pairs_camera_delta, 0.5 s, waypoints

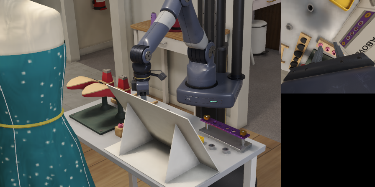R 15 52 1772, 6 92 39, -1 39 -92, 38. Camera 1663, -6 -92 -40

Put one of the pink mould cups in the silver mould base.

position x=-40 y=+23 z=+30 rotation rx=+0.1 ry=-4.1 rz=-1.3
